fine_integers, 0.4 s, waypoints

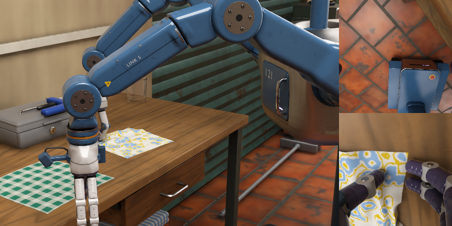R 587 -372 19, 1 -1 -100, 57 -82 1, 24, tips 0 -21 146, 12 20 147, -12 20 147. L 660 225 70, 0 0 -100, 0 -100 0, 126, tips 0 75 145, 12 -74 147, -12 -74 147. Camera 717 1200 567, -21 -93 -29, -98 22 1
58652,-37245,1863,29909,9341,55,2363,0,-2112,14554,1152,1955,14654,-1151,1969,14664,65994,22513,7007,-31408,-12,-13,12610,0,7515,14544,1152,-7409,14653,-1151,-7409,14653

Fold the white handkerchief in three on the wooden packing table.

58605,-37270,1530,29911,9344,80,1678,0,-1659,14524,1151,1455,14654,-1151,1469,14661,66020,22525,7011,-31408,-13,-37,12610,0,7515,14544,1151,-7409,14652,-1152,-7409,14653
